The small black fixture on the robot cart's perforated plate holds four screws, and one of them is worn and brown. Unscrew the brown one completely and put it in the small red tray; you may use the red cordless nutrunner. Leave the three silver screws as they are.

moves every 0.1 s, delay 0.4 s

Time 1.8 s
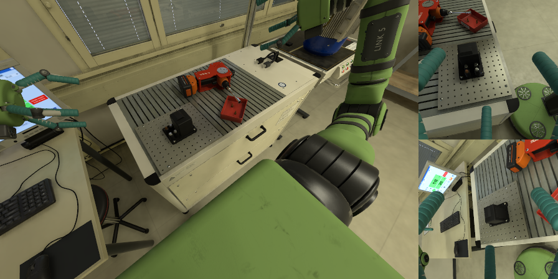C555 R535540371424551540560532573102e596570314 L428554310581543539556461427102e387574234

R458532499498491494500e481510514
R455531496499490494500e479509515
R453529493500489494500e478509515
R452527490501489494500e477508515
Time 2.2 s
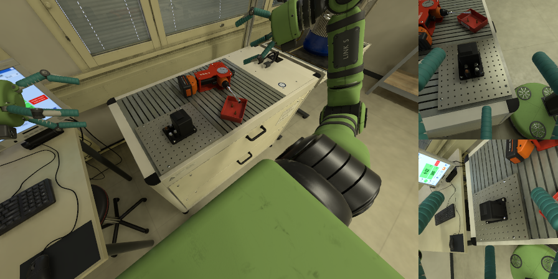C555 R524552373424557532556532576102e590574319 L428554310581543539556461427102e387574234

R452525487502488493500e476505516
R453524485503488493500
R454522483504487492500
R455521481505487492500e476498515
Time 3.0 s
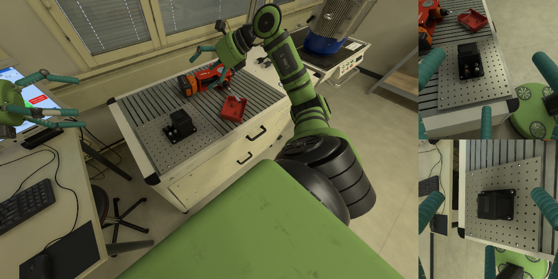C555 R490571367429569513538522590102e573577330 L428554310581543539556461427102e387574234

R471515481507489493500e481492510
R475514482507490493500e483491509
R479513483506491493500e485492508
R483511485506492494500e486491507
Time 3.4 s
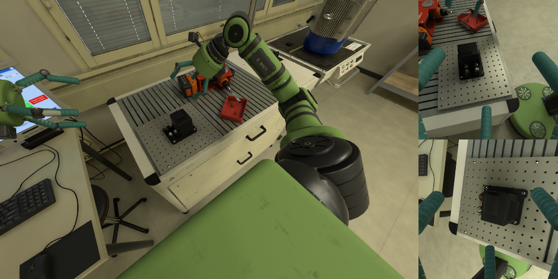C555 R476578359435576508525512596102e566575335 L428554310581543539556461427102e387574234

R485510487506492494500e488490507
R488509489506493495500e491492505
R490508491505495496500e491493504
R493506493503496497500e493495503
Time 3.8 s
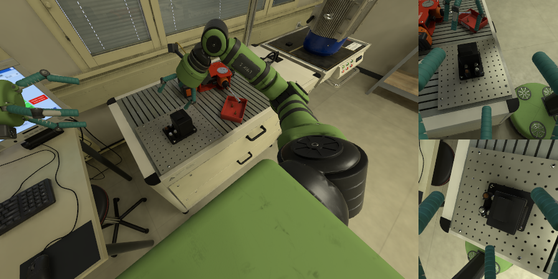C555 R467583353441581507514502599102e559572338 L428554310581543539556461427102e387574234

R495504495502497498500e495497502
R497503497502498498500e497497502
hold
hold
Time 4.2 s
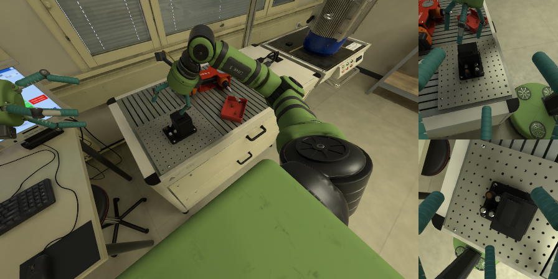C555 R463586349446584508506495600102e556569340 L428554310581543539556461427102e387574234

hold
R500500500499500500486
R497502499499499497500
R493505499499498492463
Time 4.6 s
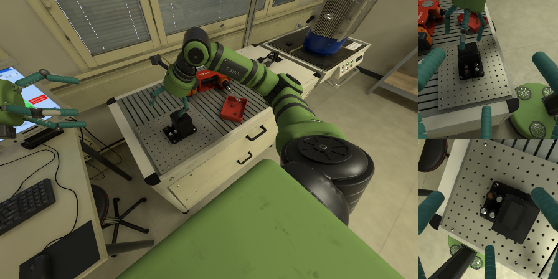C555 R462587348448585508504492600102e555568340 L428554310581543539556461427102e387574234

R489510499499497487500
R487514499499496483460
R486517498499495480471
R486519497499494479468
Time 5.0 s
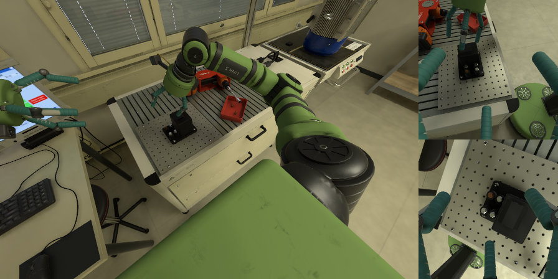C555 R461588348449586507503493600085e552568341 L428554310581543539556461427102e387574234

R489519498499495480500
R491518498499495481500e461490498
R494516499499496483500e469486498
R496513499500497486500e477482499
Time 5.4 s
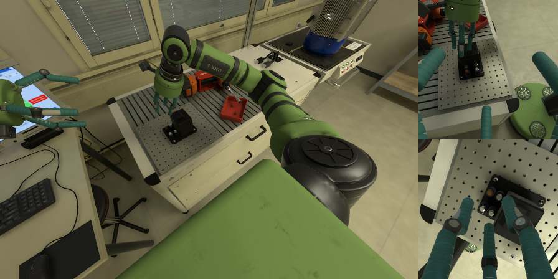C555 R457593348468595503496495600029e537566343 L428554310581543539556461427102e387574234

R499511499500498489500e484486499
R499508500500498492500e489489499
hold
hold
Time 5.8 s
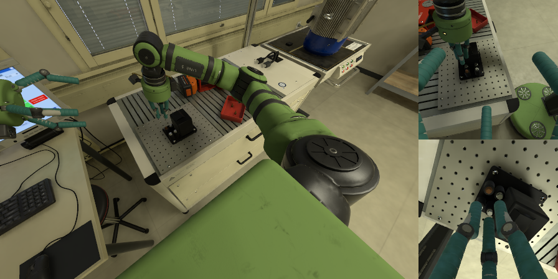C555 R454599347491600500489499599019e525562342 L428554310581543539556461427102e387574234

hold
hold
R500506499
R500513499500501500500
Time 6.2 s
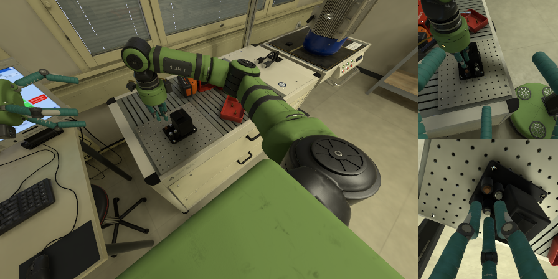C555 R453601347500600500487500599019e522558342 L428554310581543539556461427102e387574234

R500520499
R499522499500501500500
R499522499500501500500
R499520499
R499517500
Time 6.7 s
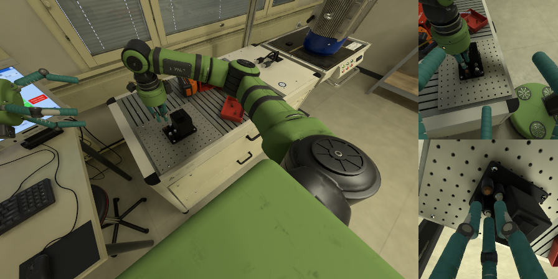C555 R453604347500600500488500599019e522560342 L428554310581543539556461427102e387574235

R500514500
R500510500
R500507500
R500504500
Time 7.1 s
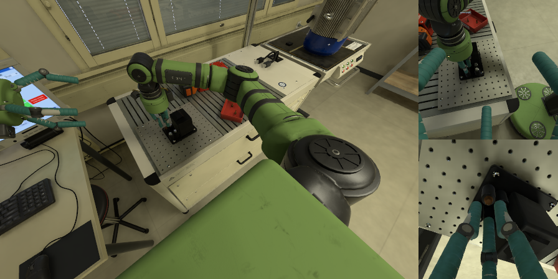C555 R453612346500600500489500599019e522564341 L428554310581543539556461427102e387574235

hold
hold
hold
R500500500500514500495
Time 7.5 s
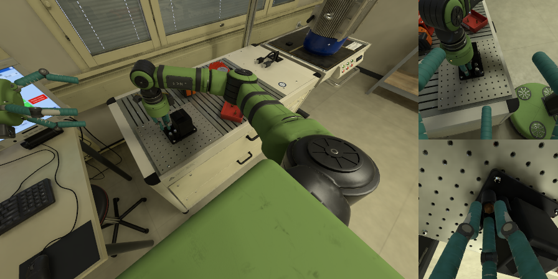C555 R453615347500600500489500599019e522565341 L428554310581543539556461427102e387574235

R500500500500527500500
R499500500500537500500
R499501500500536500500
R500501500500526500500
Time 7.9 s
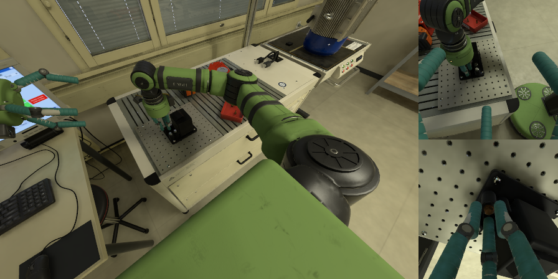C555 R453616347500600500493500600015e522565341 L428554310581543539556461427102e387574235

R500500500500510500486
R500499501500486500500
R500499499500465500500
R500499499500452500500
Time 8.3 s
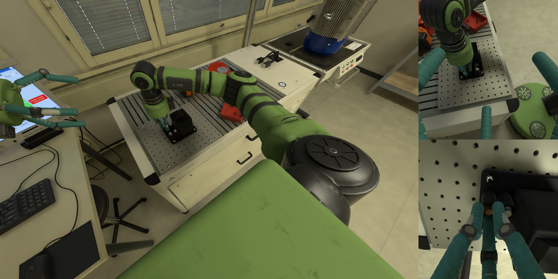C555 R453616347500600500534500594014e522566341 L428554310581543539556461427102e387574235

R500499499500448500500
R500499499500447500500
R500499499500450500500
R500499499500465500500
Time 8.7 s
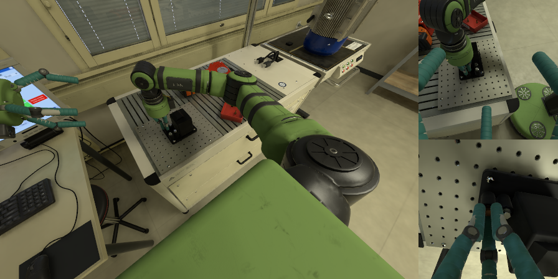C555 R453616347500600500503500600009e522565341 L428554310581543539556461427102e387574234

R500499499500486500514
R500499499500513500505
R500499499500534500500
R501500500500547500500
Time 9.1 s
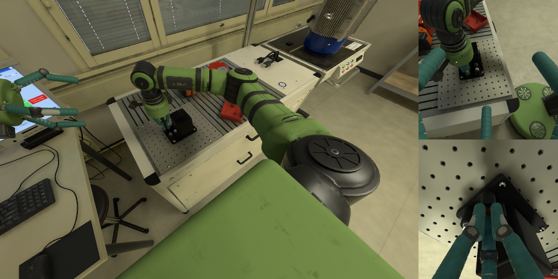C555 R453616347500600500447500585009e522564341 L428554310581543539556461427102e387574234

R500501501500552500500
R500500501500553500500
R500500500500550500500
R500500499500535500500
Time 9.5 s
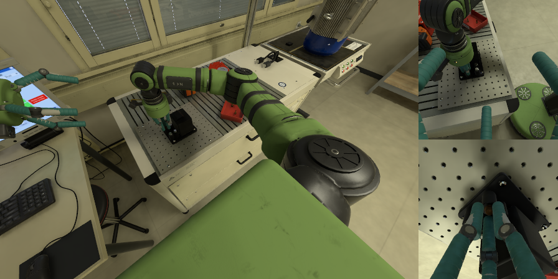C555 R453616347500600500474500597014e522565341 L428554310581543539556461427102e387574235

R500500499500514500486
R500500500500487500500
R500500501500465500500
R500500499500452500500
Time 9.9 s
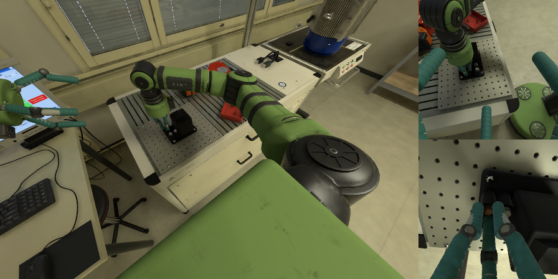C555 R453616347500600500533500594014e522566341 L428554310581543539556461427102e387574235

R500500499500448500500
R500499499500447500500
R500499499500450500500
R500499499500465500500
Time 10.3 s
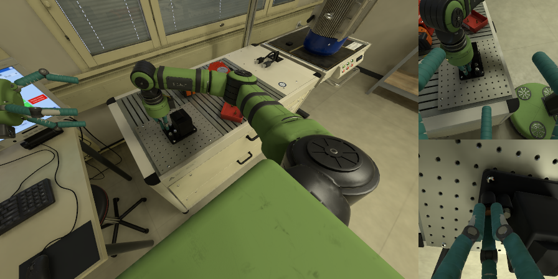C555 R453616347500600500503500600009e522565341 L428554310581543539556461427102e387574234

R500500499500486500514
R500500499500513500505
R500500499500534500500
R500500500500547500500
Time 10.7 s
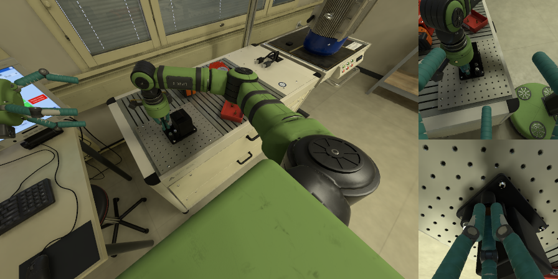C555 R453616347500600500447500585009e523564341 L428554310581543539556461427102e387574234

R500500501500552500500
R500500501500553500500
R500500500500550500500
R500500500500535500500
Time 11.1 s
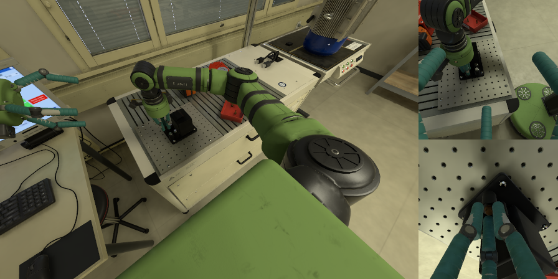C555 R453616346500600500474500597014e522564341 L428554310581543539556461427102e387574235

R500500500500514500486
R500500500500487500500
R500500499500465500500
R500500499500452500500
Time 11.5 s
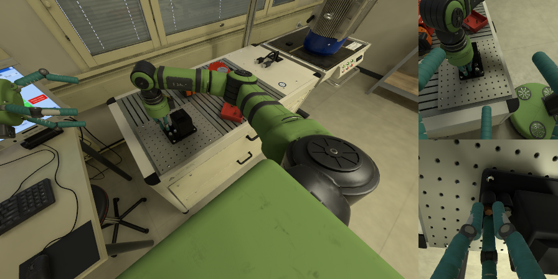C555 R453616347500600500533500595014e522566341 L428554310581543539556461427102e387574235

R500500499500448500500
R500500499499448500500
R500500499500450500500
R500500499500465500500
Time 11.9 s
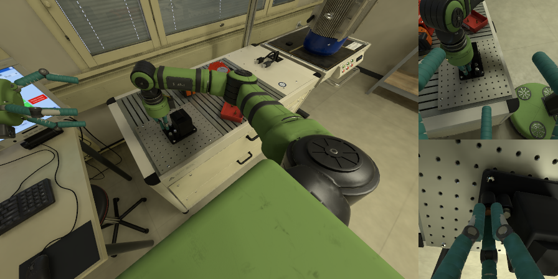C555 R453616347500600500503500600009e522565341 L428554310581543539556461427102e387574234

R500500499500485500514
R500500499499513500505
R500500500500535500500
R500500501500548500500
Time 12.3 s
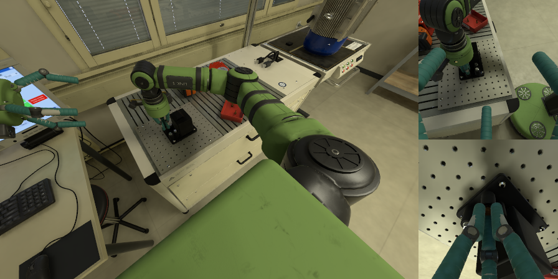C555 R453616347500600500447500585009e522563341 L428554310581543539556461427102e387574234

R500500501500552500500
R500500500500552500500
R500500500500550500500
R500500500500535500500
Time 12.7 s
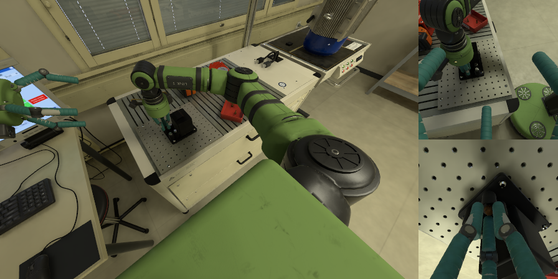C555 R453616347500600500475500597014e522564341 L428554310581543539556461427102e387574235

R500500500500514500486
R500500500500487500500
R500500500500465500500
R500500499500453500500
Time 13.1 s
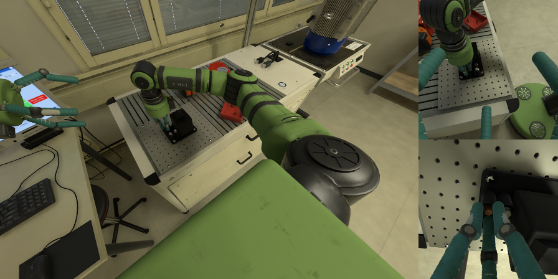C555 R453616347500600500533500594014e522565341 L428554310581543539556461427102e387574235

R500500499500448500500
R500500499500447500500
R500500499500450500500
R500500499500465500500
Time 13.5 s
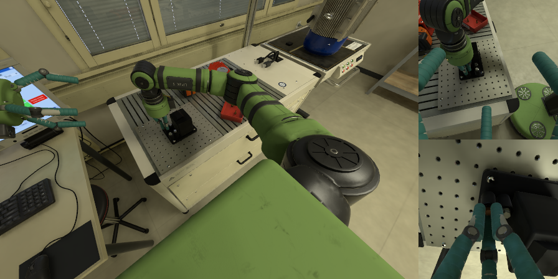C555 R453616347500600500503500600009e522565341 L428554310581543539556461427102e387574234

R500500499500486500515
R500500499500513500505
R500500499500535500500
R500500500500548500500
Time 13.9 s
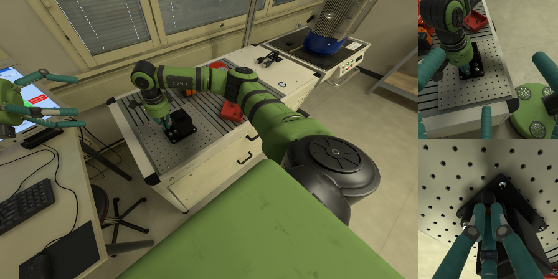C555 R453616347500600500447500585009e522563341 L428554310581543539556461427102e387574234

R500500501500552500500
R501500501500552500500
R501500500500549500500e500508498
R501500499500534500500
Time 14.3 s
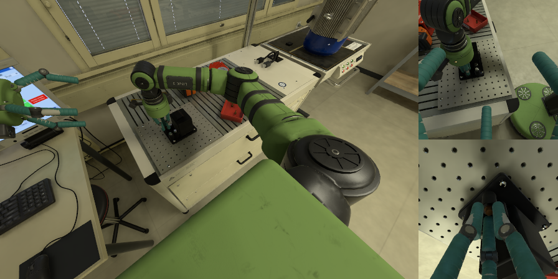C555 R453616346500600500475500597014e522564341 L428554310581543539556461427102e387574235

R500500499500515500486
R499500501500487500500
R499500501500466500500
R501500499499452500500
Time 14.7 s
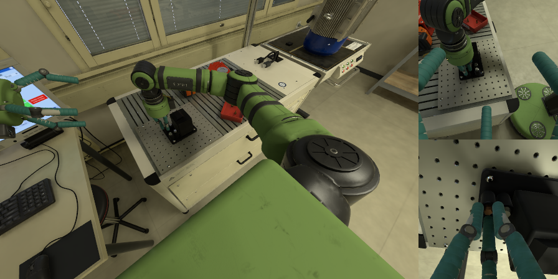C555 R453616346500600500532500595014e522566341 L428554310581543539556461427102e387574235

R501500499500448500500
R500500499500447500500
R500500499500450500500
R500500499500465500500
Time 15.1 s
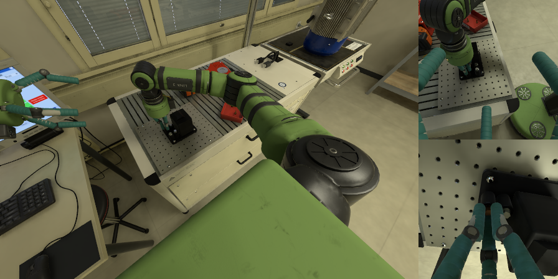C555 R453616347500600500504500600009e522566341 L428554310581543539556461427102e387574234

hold
hold
hold
hold
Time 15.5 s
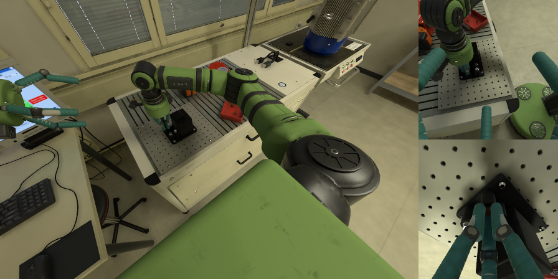C555 R453616347500600500447499585009e523564341 L428554310581543539556461427102e387574234

R500500499499518500514
R500500499499536500505
R500500500500549500500
R500500501500552500500
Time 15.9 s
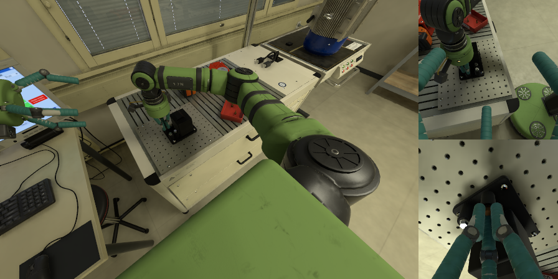C555 R453616347500600500443499582009e523564341 L428554310581543539556461427102e387574234

R500500501500553500500
R500500500500550500500
R500499500500535499500
R500500500500514499486
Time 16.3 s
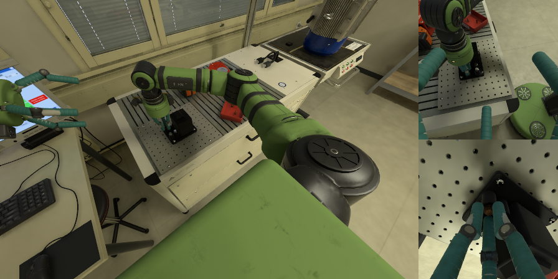C555 R453616347500600500490500600014e523565341 L428554310581543539556461427102e387574234

R499500500500487500500
R500500500500465500500
R500499499500452500500
R500499499500448500500
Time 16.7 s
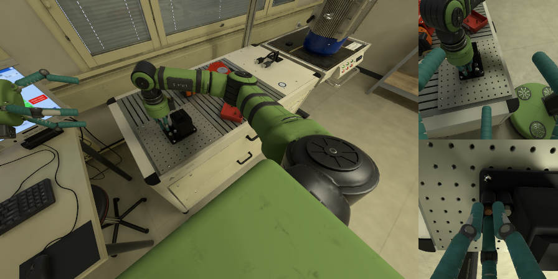C555 R453616347500600500536500593014e522566341 L428554310581543539556461427102e387574234

R500499499500448500500
R500499499500450500500
R500499499500465500500
R500499499500485500514
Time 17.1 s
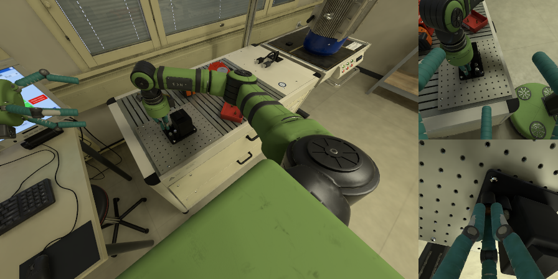C555 R453616347500600500487500599009e522565341 L428554310581543539556461427102e387574234

R500500499500513500505
R500500499500535500500
R500501500500548500500
R500500501500552500500
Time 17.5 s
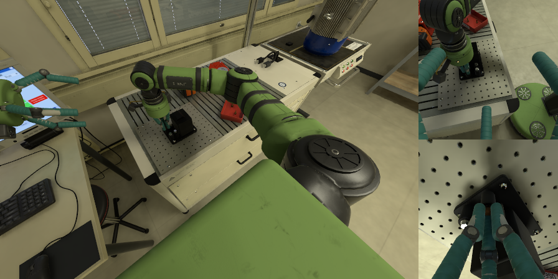C555 R453616346500600500445500583011e522564341 L428554310581543539556461427102e387574234

R500500501500552500500
R500500500500550500500
R500500500500535500500
R500500500500514500486
